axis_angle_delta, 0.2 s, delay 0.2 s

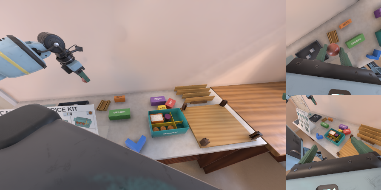R 391 -295 1245, 23 83 -50, 97 -26 1, 110. L 412 516 1137, 26 -7 -96, -27 -96 -1, 39. Base. Camera 92 30 1445, 68 26 -68, 36 -93 0

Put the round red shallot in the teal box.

right position: 0.0 0.0 0.0
left position: 2.7 -10.8 -1.0; rotation: -0.05 -0.02 -1.00 9.1; gripper: 3.7
base: 0.0 0.0 0.0
